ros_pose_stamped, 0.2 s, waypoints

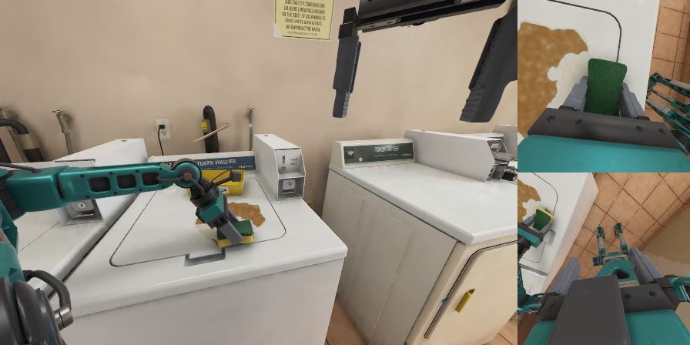R 345 36 1268, 0 0 -100, 0 -100 0, 94. L 407 321 945, 35 -35 -87, -70 -71 0, 55. Camera 117 51 1268, 78 52 -36, 55 -83 0
right_pose: {position: {x: 0.3446, y: 0.0363, z: 1.2679}, orientation: {x: -1.000, y: 0.000, z: -0.001, w: 0.001}}
right_gripper: {position: 0.0940}
left_pose: {position: {x: 0.4073, y: 0.3213, z: 0.9449}, orientation: {x: 0.894, y: -0.367, z: 0.237, w: 0.098}}
left_gripper: {position: 0.0546}

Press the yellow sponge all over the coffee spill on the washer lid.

right_pose: {position: {x: 0.3446, y: 0.0366, z: 1.2679}, orientation: {x: -1.000, y: 0.000, z: -0.001, w: 0.001}}
left_pose: {position: {x: 0.4078, y: 0.3205, z: 0.9379}, orientation: {x: 0.893, y: -0.367, z: 0.239, w: 0.099}}
left_gripper: {position: 0.0531}
